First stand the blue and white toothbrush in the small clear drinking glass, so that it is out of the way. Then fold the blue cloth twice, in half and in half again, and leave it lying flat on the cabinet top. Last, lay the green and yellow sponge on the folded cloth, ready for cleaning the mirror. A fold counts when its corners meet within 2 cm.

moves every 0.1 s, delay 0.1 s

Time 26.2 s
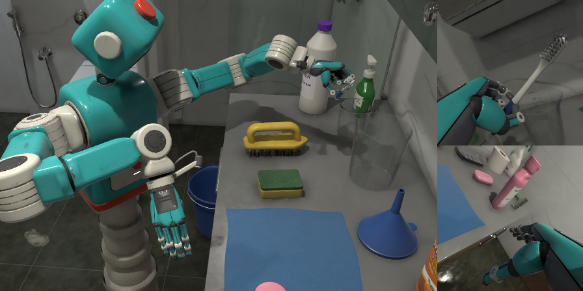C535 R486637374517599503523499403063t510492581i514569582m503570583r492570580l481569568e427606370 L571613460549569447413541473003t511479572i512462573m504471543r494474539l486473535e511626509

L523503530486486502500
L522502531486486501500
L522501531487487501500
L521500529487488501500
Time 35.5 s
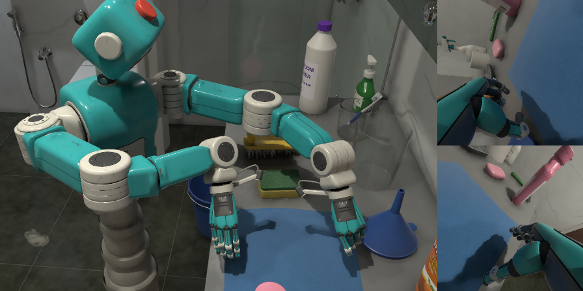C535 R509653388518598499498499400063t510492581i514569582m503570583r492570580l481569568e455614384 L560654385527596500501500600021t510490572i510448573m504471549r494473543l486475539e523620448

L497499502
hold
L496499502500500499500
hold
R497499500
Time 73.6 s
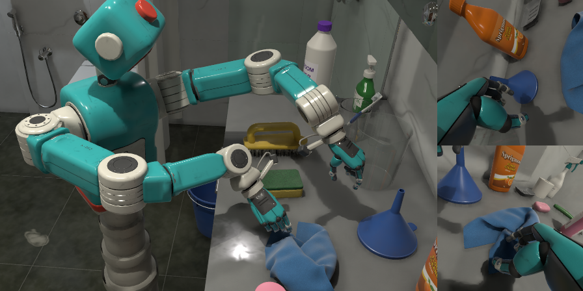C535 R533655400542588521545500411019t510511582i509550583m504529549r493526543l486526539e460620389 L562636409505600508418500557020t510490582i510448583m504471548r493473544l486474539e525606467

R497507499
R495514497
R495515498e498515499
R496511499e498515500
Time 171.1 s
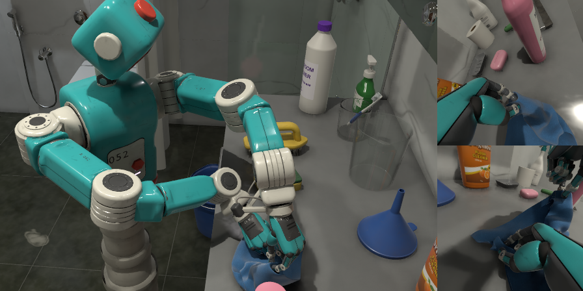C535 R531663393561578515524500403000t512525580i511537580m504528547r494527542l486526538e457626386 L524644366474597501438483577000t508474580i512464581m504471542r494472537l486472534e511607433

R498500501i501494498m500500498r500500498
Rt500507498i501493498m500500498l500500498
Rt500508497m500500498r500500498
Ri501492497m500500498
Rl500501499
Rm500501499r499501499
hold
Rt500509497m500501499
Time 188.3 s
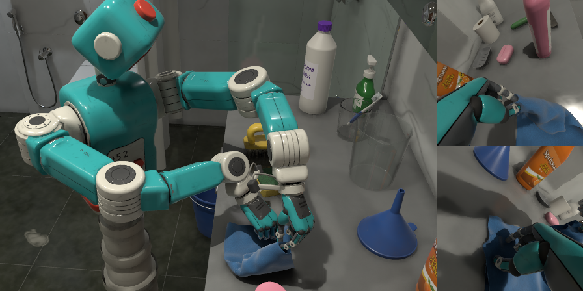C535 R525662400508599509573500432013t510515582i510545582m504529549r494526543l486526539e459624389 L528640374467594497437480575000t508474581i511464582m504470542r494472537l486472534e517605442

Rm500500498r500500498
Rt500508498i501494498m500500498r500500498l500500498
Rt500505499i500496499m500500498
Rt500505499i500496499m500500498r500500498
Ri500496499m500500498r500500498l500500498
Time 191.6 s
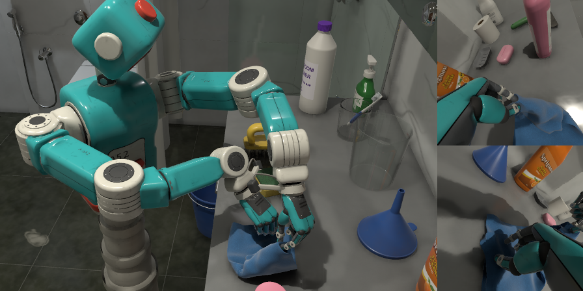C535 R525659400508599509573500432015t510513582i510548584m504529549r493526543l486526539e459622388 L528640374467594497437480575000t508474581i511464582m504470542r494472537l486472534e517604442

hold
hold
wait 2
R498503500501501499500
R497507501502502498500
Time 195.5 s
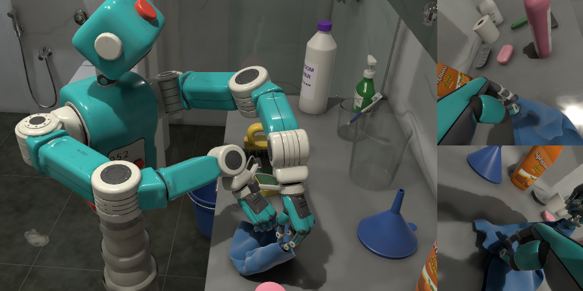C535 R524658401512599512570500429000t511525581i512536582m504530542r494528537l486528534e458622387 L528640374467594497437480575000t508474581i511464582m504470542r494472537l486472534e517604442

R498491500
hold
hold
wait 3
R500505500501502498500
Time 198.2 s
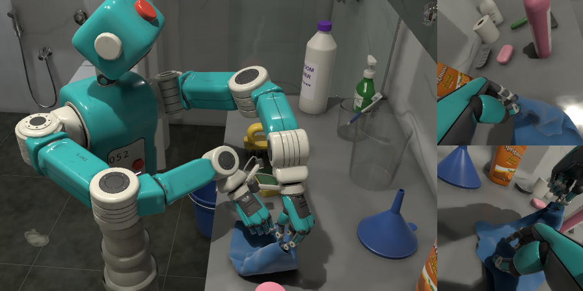C535 R525658401537592516545497411014t510514582i510547582m504529549r494527543l486526539e457626386 L528640374467594497437480575000t508474581i511464582m504470542r494472537l486472534e517604442

R494494502504513491500
R495496503504510493500i500501500e500499500
R497498503503506495500e502495501
R498498502
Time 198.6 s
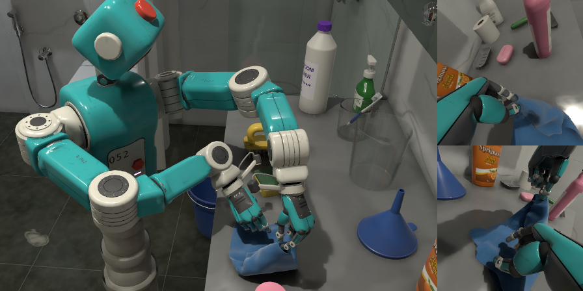C535 R524656401551585514527499404016t510513582i510549583m504529549r494527543l486526539e456627386 L528640374467594497437480575000t508474581i511464582m504470542r494472537l486472534e517604442

hold
hold
hold
R506505501500505501500
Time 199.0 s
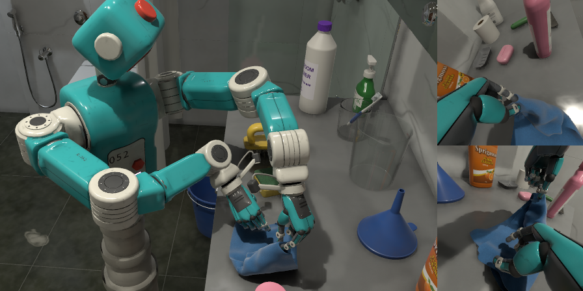C535 R524656402553584514525500403016t510513582i510549583m504529549r494527543l486526539e457625386 L528640374467594497437480575000t508474581i511464582m504470542r494472537l486472534e517604442

R513511502500509502500
R513512502500509502500
R508511502499507501500
R503511501
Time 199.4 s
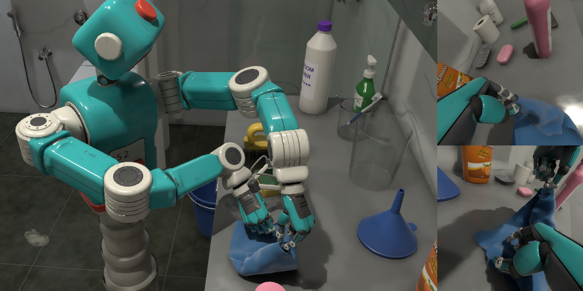C535 R529660402552585508515500401016t510513582i510549583m504529549r494527543l486526539e461627392 L528641374467594497437480575000t508474581i511464582m504470542r494472537l486472534e517604442

R500510501
R499506501
R498503501
Rt499503500i500496499
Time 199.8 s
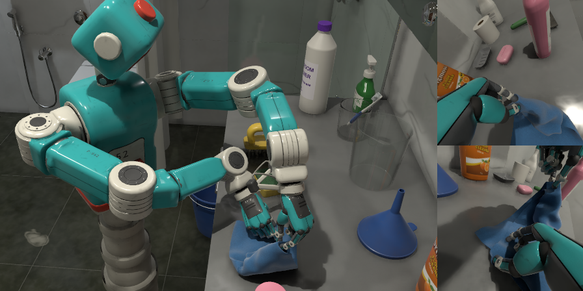C535 R530663402553585506513499401016t511513582i511549583m504529549r494527543l486526539e462629394 L528640374467594497437480575000t508474581i511464582m504470542r494472537l486472534e517604442

Rt499508499i500490498m500500499r500500499l500500499
R499502501501500500500t500513497i501485496m500500498r500500498l500500498
Rt500513497i501487497
Rt499510497i501491497m500500498r500500498
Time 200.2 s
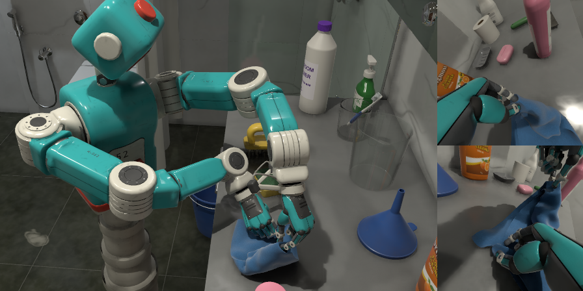C535 R530663402553585506513499401003t512521581i511539580m504529547r494527542l486526538e462629394 L528641374467594497437480575000t508474581i511464582m504470542r494472537l486472534e517605442

Rt499508498i501494499m500500498r500500498l501500498
Rt499508498m500500498
Ri501493498m500500498r500500498
Rt499509497m500500498l500500499
Ri501492497m500500498r500500498
Rm500500498
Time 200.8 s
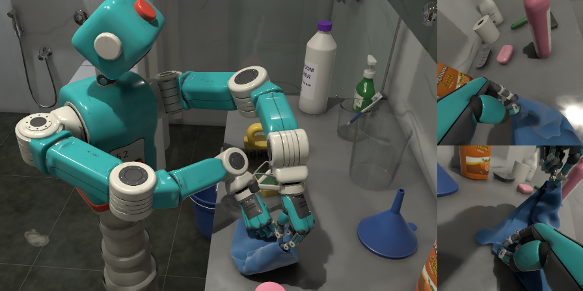C535 R530663403553585506513500401000t512525581i512536581m504529544r494526539l486526535e462629394 L528640374467594497437480575000t508474581i511464582m504470542r494472537l486472534e517605442

Rt499509497l500501499
Rm500501499r500501499
Rt499510496
Ri500491496
Rr499501500
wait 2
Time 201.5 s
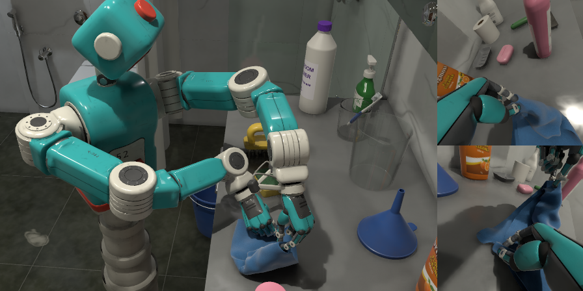C535 R530663403553585506513500401000t512525581i511536581m504530542r493528537l486527534e462629394 L528640374467594497437480575000t508474581i511464582m504470542r494472537l486472534e517605442

Rr500501499
R497498500
R497493499
R497488499l500501500
R496485499
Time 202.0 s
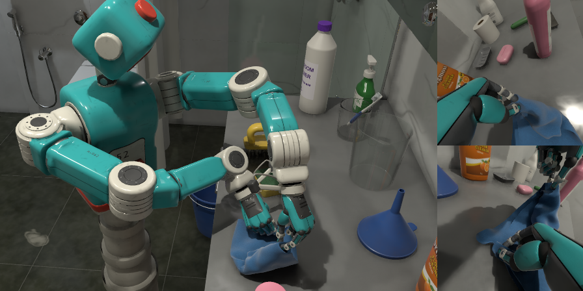C535 R530661402552585507513500401000t512525581i511535581m504530542r493529537l486527534e462628394 L528641374467594497437480575000t508474581i511464582m504470542r494472537l486472534e517605442

R496485500
R497486499
R498490499
hold
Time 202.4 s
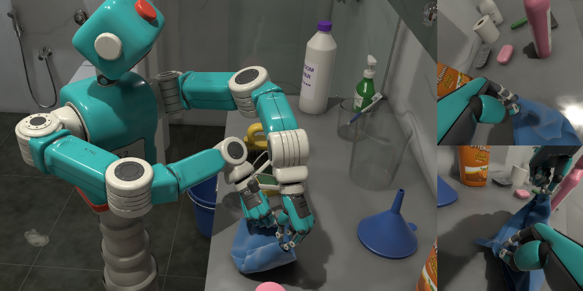C535 R529656402552585507513500401000t512525581i511535581m504530542r493529537l486528534e462625393 L528640374467594497437480575000t508474581i511464582m504470542r494472537l486472534e517604442

R498498500
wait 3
Rt499509497i501493497r500500501
Rt499503499i500499500m500499503r500498502l501499502
Rt498496501i499505502m500498504r500499503l501499504
Rt498494501i499507501m500499504r500499503l500499504
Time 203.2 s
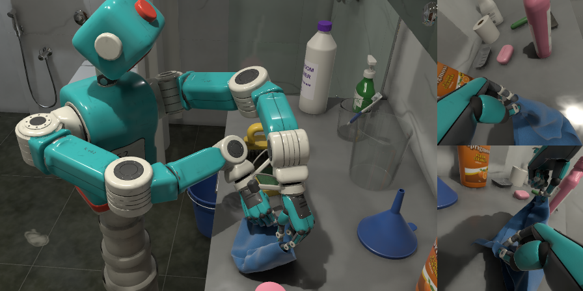C535 R529655402552585507513500401000t512525581i511536581m504529542r493528538l486527534e462625392 L528640374467594497437480575000t508474581i511464582m504470542r494472537l486472534e517604442

Rt499493501i499507501l500499503
Rt500496501m500500502r500500501
Rt500504500i500497500m500501503r500499503
Rt500505500l500500501
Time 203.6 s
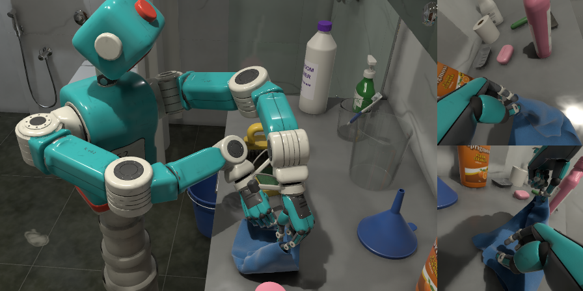C535 R529655402552585507513500401007t510519582i510543583m504528546r493527541l486526538e462625392 L528640374467594497437480575000t508474581i511464582m504470542r494472537l486472534e517604442

Rt500506500i501495500
Rt500504500i501496500
Rt500504500i501496500
Rt500505500i500496500
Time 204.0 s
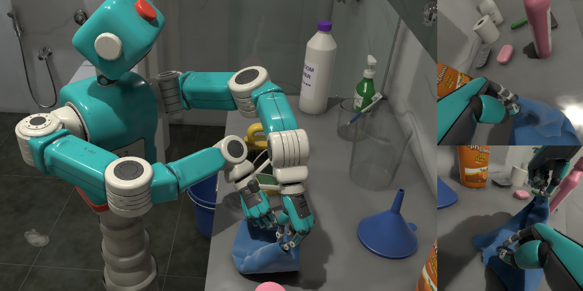C535 R529655402552585507513500401000t510524582i511538583m504529549r493526543l486526539e462625392 L528640374467594497437480575000t508474581i511464582m504470542r494472537l486472534e517604442

Ri500496500
Rt500504499
Rt501508497i502491497m500499499r500500499l500500499
Rt502514495i503486494m500500498r500500498l500500498
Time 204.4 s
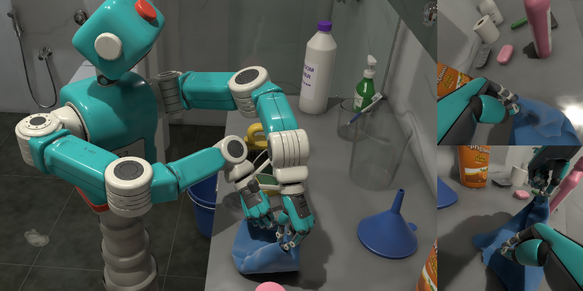C535 R529655402552585507513500401000t510528582i511535583m504529549r493526543l486526539e462625392 L528640374467594497437480575000t508474581i511464582m504470542r494472537l486472534e517604442

Rt502516494i503484493l501500498
Rm500500498r500500498
Rm500500498r500500498l501500498
Rt504514495i503487494m500500498
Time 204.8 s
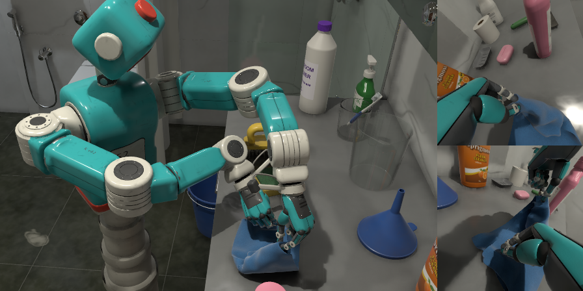C535 R529655402552585507513500401000t507530582i511532582m504529547r494526541l486526537e462625392 L528640374467594497437480575000t508474581i511464582m504470542r494472537l486472534e517604442

Rt505509497i502492497m500500498r500500498
Rt505506498i501495498m500500498r500501499l500501499
Rt504499501i499502501m500499500r500501501l500500501
Ri497503501m500499502r500501502l500500502
Rm500499503r500500503l500499503
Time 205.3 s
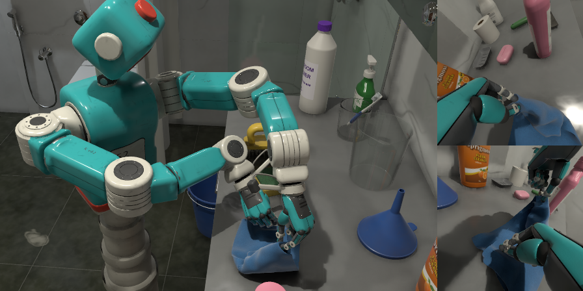C535 R529655402552585507513500401000t507532581i513530582m504529545r494527540l486526536e462625392 L528640374467594497437480575000t508474581i511464582m504470542r494472537l486472534e517604442

Rt504500500m500500503l500500502
Rr500500502
Rl500500501
Rm500500501
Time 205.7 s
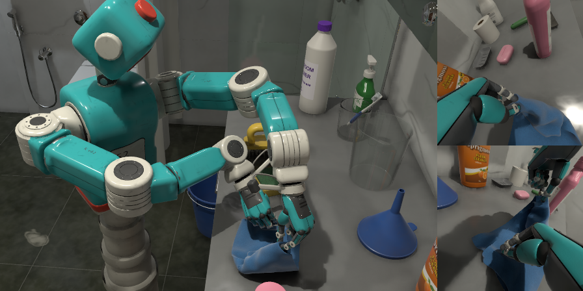C535 R529655402552585507513500401000t506530582i512531582m504529548r494527543l486526539e462625392 L528640374467594497437480575000t508474581i511464582m504470542r494472537l486472534e517604442

Rt505509497i501492497m500500499r500500499l500500499
Rm500500498r500500498
Rt504505499i500496499l500500498
Rt504499501i499502501l500500499
Rt504498501i499503501m500500501r500500501l500500501
hold
Rt505503500i500499500r500500502
Rt505505499i500497499r500500501
Rt505500500i500502500
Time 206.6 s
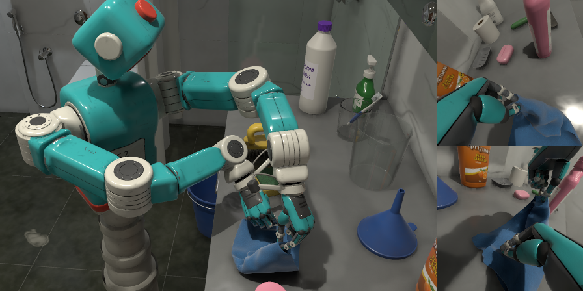C535 R529655402552585507513500401000t505530582i512530582m504529548r494527543l486526539e462625392 L528640374467594497437480575000t508474581i511464582m504470542r494472537l486472534e517604442

hold
Rm500499501
hold
hold
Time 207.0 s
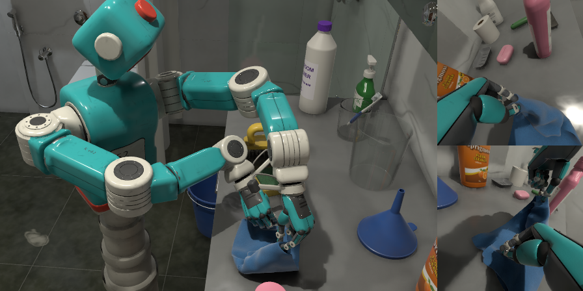C535 R529655402552585507513500401000t506530581i512530582m504529549r494527543l486526540e462625392 L528640374467594497437480575000t508474581i511464582m504470542r494472537l486472534e517604442

hold
hold
hold
hold
Rl500500501
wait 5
Rt504501500i499501500
hold
Rt504500501i499503501
hold
hold
Rt505506499i500497499l500500499
Rt505501500i500501500
hold
hold
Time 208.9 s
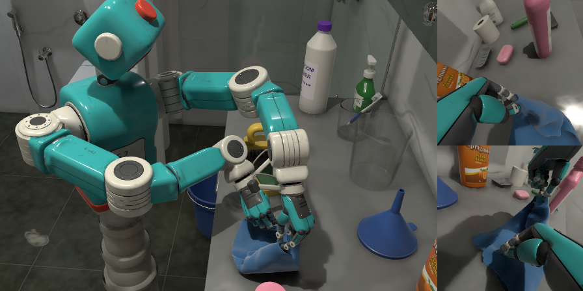C535 R529655402552585507513500401000t505530582i512530582m504529549r494527543l486526539e462625392 L528640374467594497437480575000t508474581i511464582m504470542r494472537l486472534e517604442

hold
Rl501500501
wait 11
R498500501500497501500
R498500501499494501500t504496502i499506502
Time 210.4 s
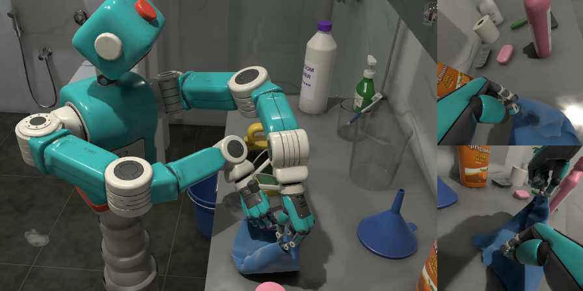C535 R529655402552585507513500401000t505529582i512530582m504529549r494527543l486526540e462625392 L528640374467594497437480575000t508474581i511464582m504470542r494472537l486472534e517604442

R498500501498491502500t504487501i498515502
R498499501497488503500t504481500i498521501
R498499502496485504500t503484499i499517500
R498500503496482504500i500510498
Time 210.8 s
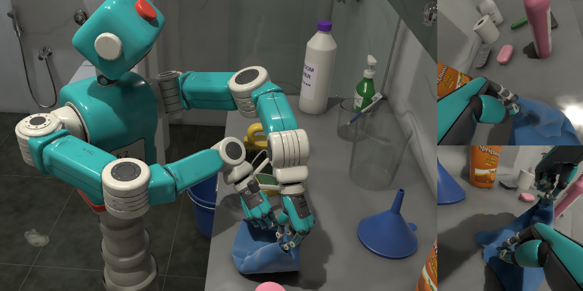C535 R529655402548587511525498403006t509519583i510542585m504529549r494527543l486526540e461624391 L528640374467594497437480575000t508474581i511464582m504470542r494472537l486472534e517604442

R498501502496481504500
R498501502496481504500
R498500503496482504500
R498499503496481504500
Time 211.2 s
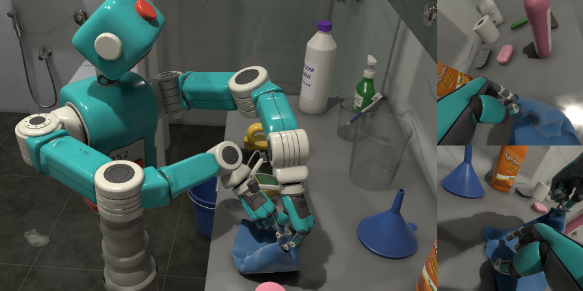C535 R529656403539590517550495414021t510510582i510552583m504529549r494527543l486526540e458623388 L528640374467594497437480575000t508474581i511464582m504470542r494472537l486472534e517604442

R498500503496481505500
R498500504496481505500
R499500504496482504500
R499500503495482504500
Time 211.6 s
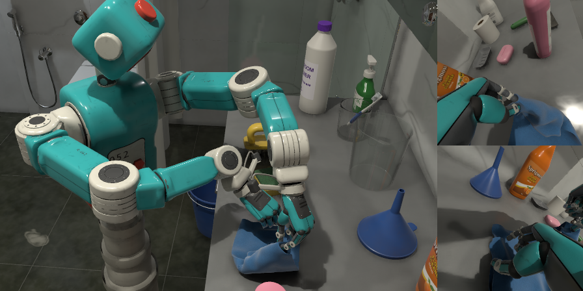C535 R528656405527594521573494431021t510509582i510552583m504529549r494527543l486526540e457621386 L528640374467594497437480575000t508474581i511464582m504470542r494472537l486472534e517604442

R498500503495481504500
R498501503496481504500
R498501503496482504500
R497500504496482504500
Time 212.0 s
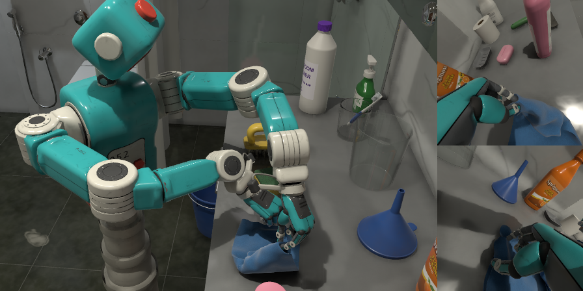C535 R528657406516597520589495454021t510509582i510552583m504529549r494527543l486526540e457620385 L528640374467594497437480575000t508474581i511464582m504470542r494472537l486472534e517604442

R497500504496482504500
R497500503496484504500
R498499502497489503500
R498499502498493502500
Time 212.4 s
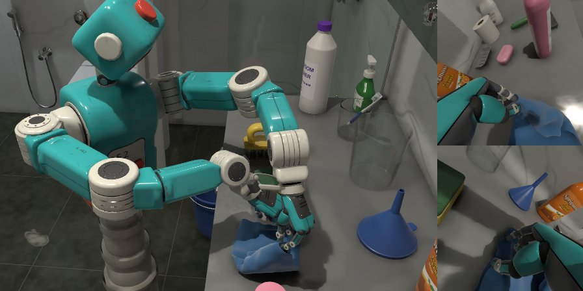C535 R528657407505598517598499478021t510509582i510552583m504529549r494527543l486526540e457620386 L528640374467594497437480575000t508474581i511464582m504470542r494472537l486472534e517604442

R498499502499495501500
R498500501500496501500
R497500501500498500500
hold
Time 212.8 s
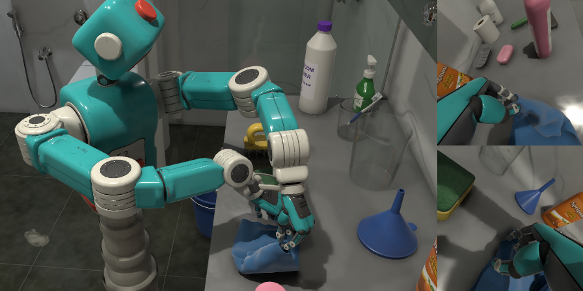C535 R528657407501599516599501486021t510509582i510552583m504529549r494527543l486526540e458620387 L528640374467594497437480575000t508474581i511464582m504470542r494472537l486472534e517604442

hold
R498499500
R498500500t500502500i500499500
R498505500499501500500t500508499i500493499l500500499
R498510500499503500500t500501500i500499500
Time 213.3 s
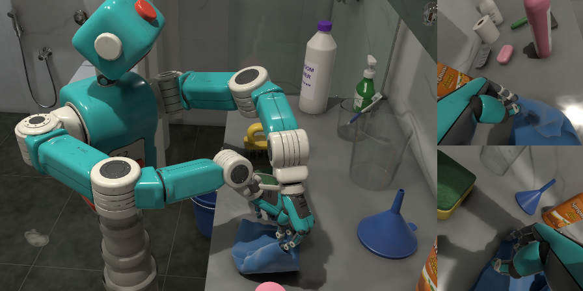C535 R528657407502599516599500487021t510510582i510552583m504529549r494527543l486526540e458620387 L528640374467594497437480575000t508474581i511464582m504470542r494472537l486472534e517604442

R498510500t500506499i500495499
R498508500t500498500i500502500
R498507500l500500501
R498506501i500502501
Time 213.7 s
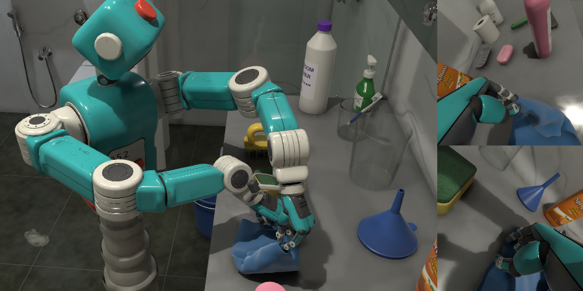C535 R528661407502599515599501484014t510515582i510548582m504529549r494527543l486526539e458622387 L528640374467594497437480575000t508474581i511464582m504470542r494472537l486472534e517604442

Ri500501501
hold
R498503501t500498501
hold
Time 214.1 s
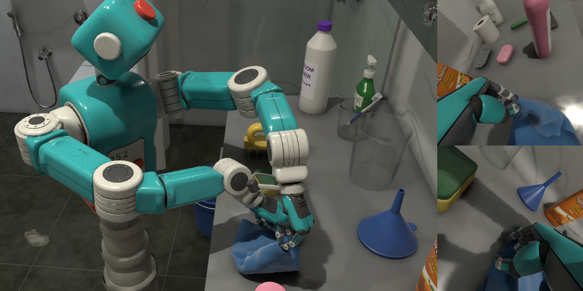C535 R528662407502599515599500484016t510513582i510549583m504529549r494527543l486526540e458623387 L528640374467594497437480575000t508474581i511464582m504470542r494472537l486472534e517605442

hold
R499502501501502503500i500502500
R499502501502503507500t499497500
R499502501502503508500
R500501501502503508500t500499500i500503501
